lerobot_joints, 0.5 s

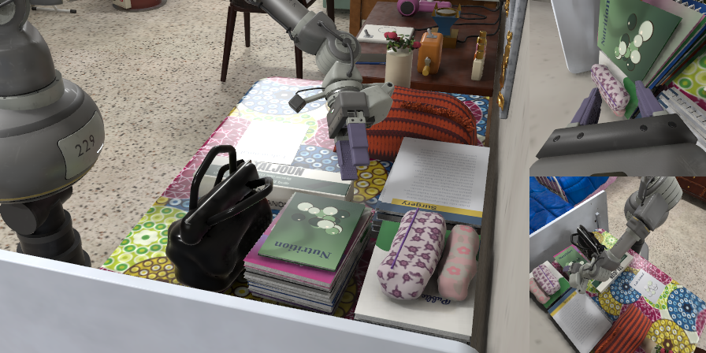R joints -34 77 -39 64 -19 45 6, 701 1 175, 31 -72 -62, -37 51 -77, 61. Torso joints 178. Camera 886 -980 769, -29 80 -52, 95 32 -4
{"j1.pos": -34.1, "j2.pos": 76.9, "j3.pos": -39.4, "j4.pos": 63.7, "j5.pos": -18.9, "j6.pos": 44.8, "j7.pos": 6.2, "grip.pos": 65, "t1.pos": 177.8}

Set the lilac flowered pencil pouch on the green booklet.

{"j1.pos": -22.3, "j2.pos": 68.2, "j3.pos": -28.9, "j4.pos": 70.5, "j5.pos": -24.9, "j6.pos": 23.0, "j7.pos": -16.4, "grip.pos": 76, "t1.pos": 177.8}
